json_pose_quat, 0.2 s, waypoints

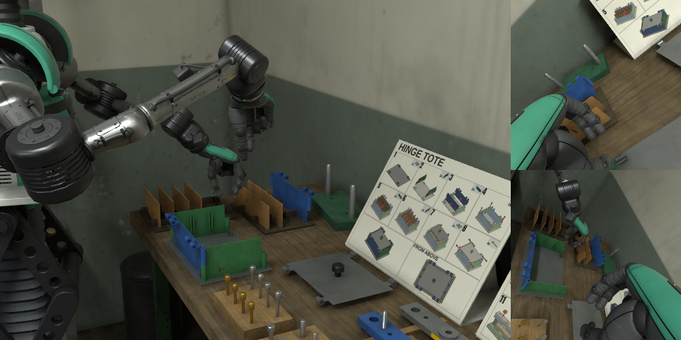R 428 -243 354, 6 11 -99, 27 95 12, 25, tips 15 27 124, 24 67 125, 6 67 126, -10 41 66, -21 39 59. L 458 134 139, 7 1 -100, -98 -19 -7, 26, tips 15 -26 124, 23 -67 125, 6 -67 125, -10 -40 65, -22 -40 58. Base. Camera 208 -1320 664, 21 93 -31, 98 -22 0
{"right": {"position": [0.428, -0.243, 0.354], "rotation": [0.023, 0.139, 0.988, 0.058], "gripper": 0.025, "thumb": [0.015, 0.027, 0.124], "index": [0.024, 0.067, 0.125], "middle": [0.006, 0.067, 0.126], "ring": [-0.010, 0.041, 0.066], "little": [-0.021, 0.039, 0.059]}, "left": {"position": [0.458, 0.134, 0.139], "rotation": [0.028, -0.772, 0.635, -0.022], "gripper": 0.026, "thumb": [0.015, -0.026, 0.124], "index": [0.023, -0.067, 0.125], "middle": [0.006, -0.067, 0.125], "ring": [-0.010, -0.040, 0.065], "little": [-0.022, -0.040, 0.058]}, "base": [0.000, 0.000, 0.000]}

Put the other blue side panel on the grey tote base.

{"right": {"thumb": [0.015, 0.026, 0.124], "ring": [-0.010, 0.041, 0.065]}, "left": {"position": [0.499, 0.167, 0.139], "rotation": [0.028, -0.775, 0.631, -0.023], "gripper": 0.025, "ring": [-0.010, -0.040, 0.066]}}
